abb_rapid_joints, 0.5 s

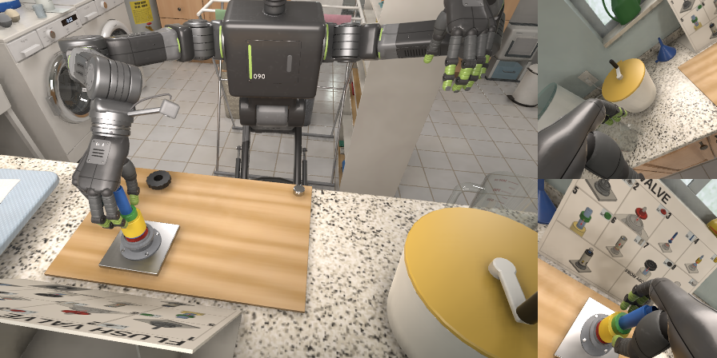R joints 107 43 -86 83 -113 76 -129, 646 -254 124, 1 2 -100, 98 -17 1, 38, tips 15 20 124, 24 73 126, 6 73 125, -10 42 58, -22 41 52. L joints 124 64 -65 106 -90 106 -139, 430 319 306, 0 0 -100, -100 0 0, 96, tips 15 12 123, 21 -106 124, 4 -106 125, -13 -107 122, -28 -104 102. Torso joints 204. Camera 1012 11 555, -73 -1 -68, -3 100 1
T_ROB_R: MoveAbsJ [106.5,42.9,-85.6,82.5,-113.1,76.3,-128.6], vmax, fine, tool0;
T_ROB_R: g_MoveTo 37.8;
T_ROB_R: Set_thumb [15.4,20.0,124.4];
T_ROB_R: Set_index [24.3,72.9,125.7];
T_ROB_R: Set_middle [6.3,72.6,125.5];
T_ROB_R: Set_ring [-9.9,42.2,57.7];
T_ROB_R: Set_little [-22.0,40.9,52.1];
T_ROB_L: MoveAbsJ [123.6,63.9,-64.7,106.1,-90.5,106.1,-139.0], vmax, fine, tool0;
T_ROB_L: g_MoveTo 96.0;
T_ROB_L: Set_thumb [15.0,12.0,123.1];
T_ROB_L: Set_index [21.1,-105.7,124.2];
T_ROB_L: Set_middle [4.0,-106.2,125.3];
T_ROB_L: Set_ring [-12.6,-106.9,121.5];
T_ROB_L: Set_little [-28.2,-104.4,102.2];
Set_torso [204.0];

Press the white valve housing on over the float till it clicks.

T_ROB_R: MoveAbsJ [107.8,42.4,-85.0,81.7,-112.2,77.5,-129.5], vmax, fine, tool0;
T_ROB_R: g_MoveTo 43.6;
T_ROB_R: Set_thumb [15.5,16.8,124.4];
T_ROB_R: Set_index [23.3,76.1,125.7];
T_ROB_R: Set_middle [6.2,75.9,125.5];
T_ROB_R: Set_ring [-9.9,40.9,64.7];
T_ROB_R: Set_little [-21.4,39.5,58.0];
